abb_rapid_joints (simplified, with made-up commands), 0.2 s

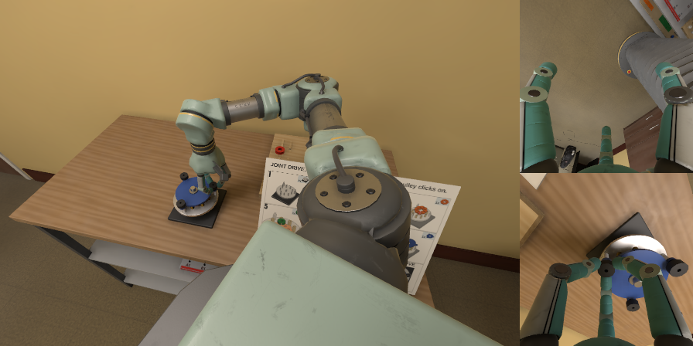R joints 67 67 -77 115 -135 105 155, 413 -355 102, 0 0 -100, 77 64 0, 21, tips 0 -18 146, 16 9 147, -16 9 147. L joints 111 60 -73 123 -120 146 -79, 346 292 384, 0 0 -100, 0 -100 0, 142, tips 0 82 147, 71 -41 147, -71 -41 147. Torso joints 448. Base. Head -58 48. Camera 67 -67 632, 35 -57 -74, -85 -53 0
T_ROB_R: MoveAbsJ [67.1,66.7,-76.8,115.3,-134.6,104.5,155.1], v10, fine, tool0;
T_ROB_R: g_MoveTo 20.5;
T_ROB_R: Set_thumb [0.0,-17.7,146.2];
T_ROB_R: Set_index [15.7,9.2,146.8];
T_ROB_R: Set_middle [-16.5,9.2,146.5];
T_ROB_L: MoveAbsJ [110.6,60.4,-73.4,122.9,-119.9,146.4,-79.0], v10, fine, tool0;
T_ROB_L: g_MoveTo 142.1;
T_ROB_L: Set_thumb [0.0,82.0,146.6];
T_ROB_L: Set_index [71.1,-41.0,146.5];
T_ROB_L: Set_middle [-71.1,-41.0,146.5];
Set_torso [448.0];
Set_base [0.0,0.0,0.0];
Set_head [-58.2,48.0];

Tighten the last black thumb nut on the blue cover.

T_ROB_R: MoveAbsJ [67.6,66.7,-77.4,115.3,-134.3,104.4,151.3], v20, fine, tool0;
T_ROB_R: g_MoveTo 20.2;
T_ROB_R: Set_thumb [0.0,-18.7,146.2];
T_ROB_R: Set_index [16.8,9.2,146.8];
T_ROB_R: Set_middle [-17.5,9.2,146.5];
Set_head [-58.1,48.0];
